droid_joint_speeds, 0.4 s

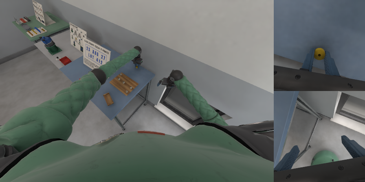R joints 0 39 -15 126 34 -93 44, 584 -311 107, 28 8 -96, -18 -97 -14, 110. L joints 59 1 -68 46 53 -82 5, 937 -95 31, 1 0 -100, 59 80 1, 25. Torso joints 914. Base. Camera 133 -13 798, 52 -5 -85, -10 -99 0

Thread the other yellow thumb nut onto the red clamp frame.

[0.00, 0.00, 0.00, 0.00, 0.00, 0.00, 0.00, 0.00, -0.13, 0.43, 0.11, 0.82, -0.01, -0.31, 0.92, 0.85, 0.000, 0.000, 0.000, 0.002]
